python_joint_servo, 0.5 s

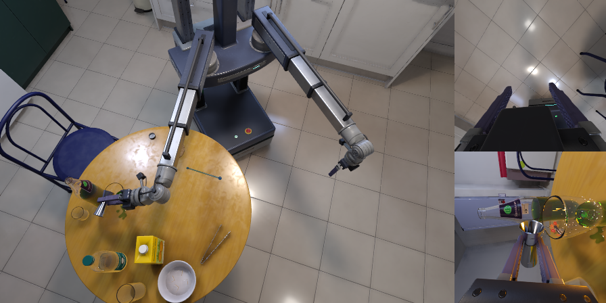R joints 37 157 143 -72 -77 3, 514 -803 929, -39 -87 -30, 24 22 -95, 27. L joints 0 157 186 0 -90 0, 793 170 763, 0 0 -100, 0 -100 0, 80. Torso joints 512. Camera 932 -490 1944, -36 18 -92, 45 89 0
right.servo_j([0.653, 0.157, 0.143, -1.256, -1.348, 0.060])
right.gripper.move(0.027)
left.servo_j([0.000, 0.157, 0.186, -0.001, -1.571, 0.000])
left.gripper.move(0.080)
torso.move(0.512)

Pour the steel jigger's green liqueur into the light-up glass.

right.servo_j([0.653, 0.155, 0.141, -1.271, -1.348, 0.195])
right.gripper.move(0.022)
